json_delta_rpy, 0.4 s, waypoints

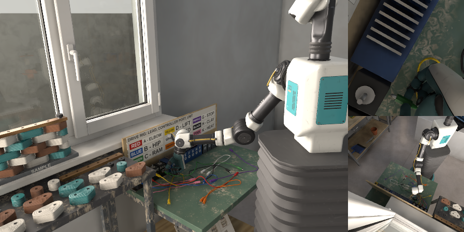R 536 -394 33, 66 41 -63, -44 -46 -77, 0, tips 17 36 106, 19 56 108, 7 44 63, -10 42 56, -22 41 51. Base. Camera 469 944 783, 1 -95 -30, -100 0 -4

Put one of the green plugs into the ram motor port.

{"arm": {"position": {"x": 7.8, "y": -7.9, "z": -0.9}, "rotation": {"roll": -0.2, "pitch": 0.1, "yaw": -0.1}, "thumb": {"thumb_x": 3.3, "thumb_y": 22.4, "thumb_z": -14.7}, "index": {"index_x": 4.9, "index_y": -22.0, "index_z": -16.4}, "middle": {"middle_x": 0.0, "middle_y": 0.0, "middle_z": -0.1}, "ring": {"ring_x": -0.2, "ring_y": 0.2, "ring_z": -0.1}, "little": {"little_x": 0.5, "little_y": 0.0, "little_z": -0.1}}}
